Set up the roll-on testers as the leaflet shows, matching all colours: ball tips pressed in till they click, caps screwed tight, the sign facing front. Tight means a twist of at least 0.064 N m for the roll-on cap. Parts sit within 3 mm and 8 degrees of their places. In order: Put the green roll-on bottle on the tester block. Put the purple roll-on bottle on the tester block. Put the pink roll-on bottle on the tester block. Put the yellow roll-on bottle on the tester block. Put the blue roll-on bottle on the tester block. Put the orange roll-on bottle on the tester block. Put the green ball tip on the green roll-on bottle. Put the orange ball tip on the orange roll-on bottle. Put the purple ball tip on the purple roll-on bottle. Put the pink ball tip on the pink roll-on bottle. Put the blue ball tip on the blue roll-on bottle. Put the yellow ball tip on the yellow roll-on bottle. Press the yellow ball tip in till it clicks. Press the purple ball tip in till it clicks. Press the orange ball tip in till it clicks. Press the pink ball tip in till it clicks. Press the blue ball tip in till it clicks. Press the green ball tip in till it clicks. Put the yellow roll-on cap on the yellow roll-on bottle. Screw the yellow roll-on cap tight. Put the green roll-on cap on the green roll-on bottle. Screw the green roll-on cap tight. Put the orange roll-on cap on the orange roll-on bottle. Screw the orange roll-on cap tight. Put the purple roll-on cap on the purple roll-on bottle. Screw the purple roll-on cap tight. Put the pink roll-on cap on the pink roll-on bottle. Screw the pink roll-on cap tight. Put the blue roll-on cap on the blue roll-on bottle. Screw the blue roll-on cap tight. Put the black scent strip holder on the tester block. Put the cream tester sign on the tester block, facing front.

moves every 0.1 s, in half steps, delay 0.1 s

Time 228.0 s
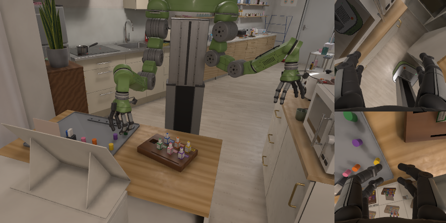C525 R450635479493599487582499443034t518475647i518525647m482525647r482475647e476601556 L661605518514598485409506459126t518574647i518426647m482426647r482574647e608584577

R434558507496466504500
R464570505497482503500
R487560503499492501500
R499536501
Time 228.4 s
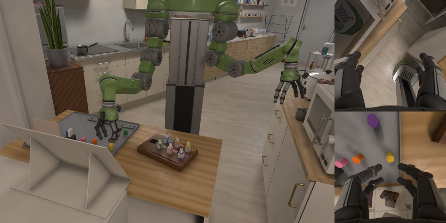C525 R437648480494599485593500462034t518475647i518525647m482525647r482475647e470602559 L661605519514598484409506458126t518574647i518426647m482426647r482574647e608584577

R503516500
R504504502
hold
hold
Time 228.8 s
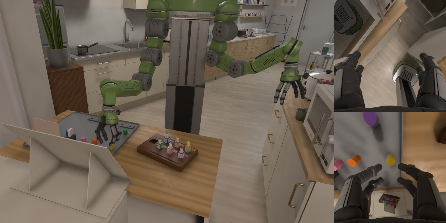C525 R437652479494599484593500462034t518475647i518525647m482525647r482475647e470604560 L661605518514598485409506458126t518574647i518426647m482426647r482574647e608584577

R500500503
hold
hold
R501500501
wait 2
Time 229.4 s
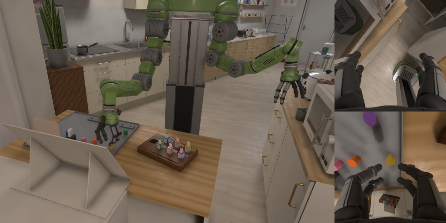C525 R437652480494599484593500462034t518475647i518525647m482525647r482475647e470604560 L661605518514598485409506458126t518574647i518426647m482426647r482574647e608584577

hold
R501506501
R501512501
R501520501500500503500
R501526501
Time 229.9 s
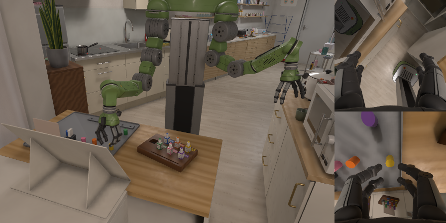C525 R438654480494599484593500462034t518475647i518525647m482525647r482475647e470604560 L661605518514598484409506458126t518574647i518426647m482426647r482574647e608584577

R501524501
R499514501
R499506501
hold
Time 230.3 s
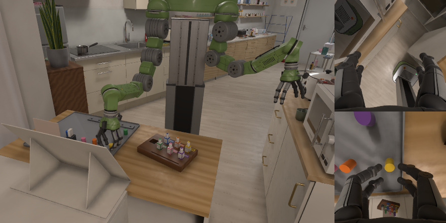C525 R438658479493599484593501462034t518475647i518525647m482525647r482475647e471605561 L661605518514598484409506458126t518574647i518426647m482426647r482574647e608584577

hold
R500498503
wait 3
R500496503
hold
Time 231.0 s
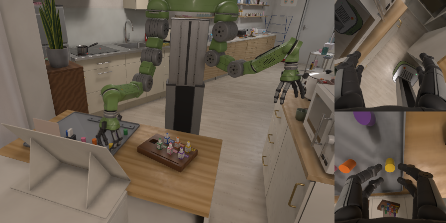C525 R438659479493598484593501462034t518475647i518525647m482525647r482475647e471605561 L661605518514598484409506458126t518574647i518426647m482426647r482574647e608584577

hold
hold
Rt500505500i500495500m500495500r500505500
hold
Rt500505500i500495500m500495500r500505500
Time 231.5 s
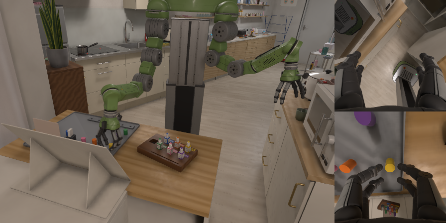C525 R438658479493598484593501462029t518478647i518523647m482523647r482477647e471605561 L661605518514598484409506458126t518574647i518426647m482426647r482574647e608584577

Rt500505500i500495500m500495500r500505500
Rt500505500i500495500m500495500r500505500
Rt500505500i500495500m500495500r500505500
Rt501500500i500499500m500495500r500505500
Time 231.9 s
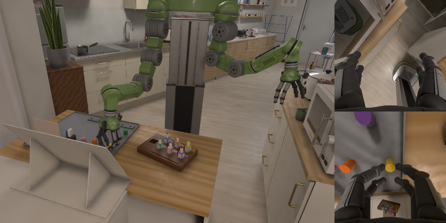C525 R438658479493598484593501462019t518483647i518519647m482517647r482483647e471605561 L661605518514598484409506458126t518574647i518426647m482426647r482574647e608584577

Rt500499499m500495500r500505500
Rm500495500r500505500
Rt500506498i500493497m500497498r500504498
Rt500510497i500488496m500493496r500507496
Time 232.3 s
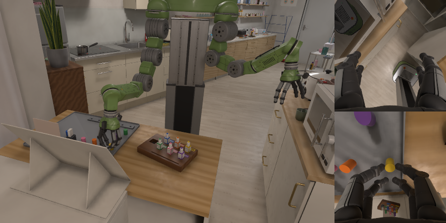C525 R438658479493598484593501462020t518482646i518518647m482511647r482489647e471605561 L661605518514598484409506458126t518574647i518426647m482426647r482574647e608584577

Rt500512497i500485495m500490495r500510495
Ri500485495
R501494501
R501490501i500484494m500495498
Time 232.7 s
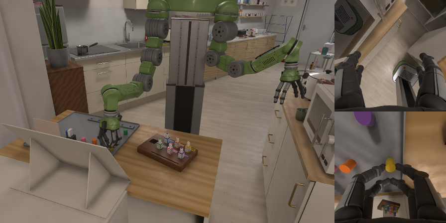C525 R438658479493598484593501462017t518484647i518518647m482506644r482494644e471605561 L661605518514598484409506458126t518574647i518426647m482426647r482574647e608584577

R499486501
R500478503
R500468503
R501468501
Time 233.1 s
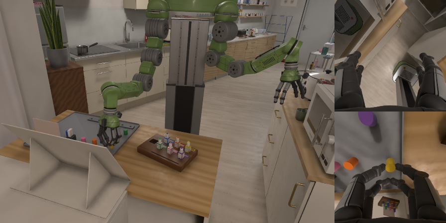C525 R438654479493598484593501462017t518484647i518517647m482506644r482494644e471604561 L661605518514598485409506458126t518574647i518426647m482426647r482574647e608584577

R500474503
R500486503
hold
hold
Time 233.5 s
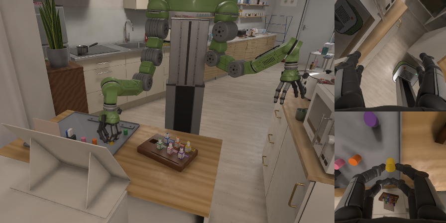C525 R438650479493598484593501462017t518484647i518517647m482506644r482494644e471604560 L661605519514598484409506458126t518574647i518426647m482426647r482574647e608584577

R500498503
hold
R501490501
R501478501
R506458500500496500500
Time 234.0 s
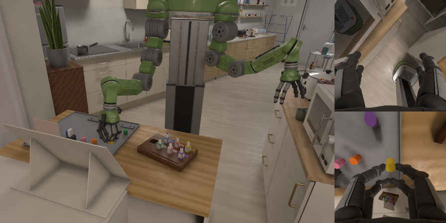C525 R438649479493598484593501462017t518484647i518517647m482506644r482494644e471603560 L661605518514598484409506458126t518574647i518426647m482426647r482574647e608584577

R517436501501492499500
R544428498501482499500
R580442493504468499500
R608462490506456500500
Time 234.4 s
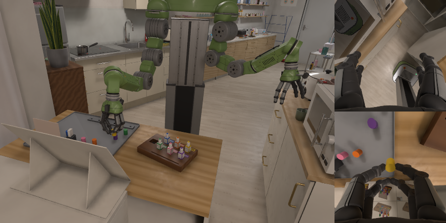C525 R445636479495599484596501472017t518484647i518517647m482506644r482494644e471601558 L661605518514598485409506458126t518574647i518426647m482426647r482574647e608584577

R625482488504450499500
R631494488504446499500
R631500491504446499500
R629500492503446497500
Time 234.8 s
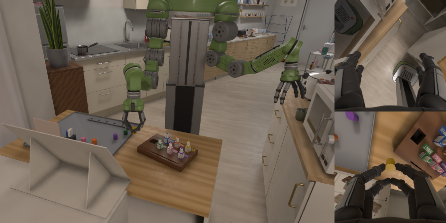C525 R472632476500599486600502510017t518484647i518517647m482506644r482494644e481599556 L661605518514598485409506458126t518574647i518426647m482426647r482574647e608584577

R629500495502446496500
R629496495499446496500
R628496496499446496500
R628498496499446496500
